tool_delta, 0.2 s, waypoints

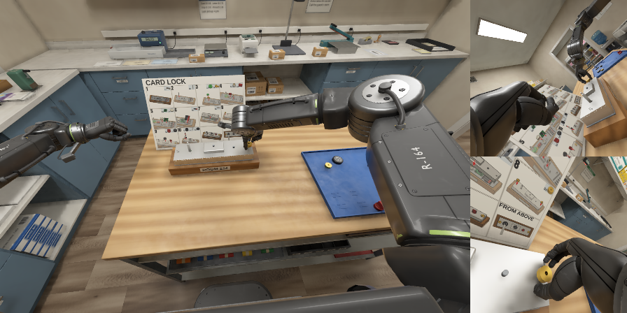R 55 455 477, 0 100 0, 45 0 89, 38, tips 13 14 105, 20 65 105, 6 64 105, -9 34 54, -18 33 49. L -365 379 434, 59 73 34, -67 68 -30, 0, tips 29 -54 85, 17 -35 54, 4 -34 54, -8 -32 49, -19 -32 46. Base. Head -5 48. Camera 549, 0 75 67, 100 0 0

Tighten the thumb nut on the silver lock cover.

R499500500500500483499t500501500i500500500m500500500r500500501l500500500 L500500500t500499500i500500500m500500500r500500501l500501500 B500500500
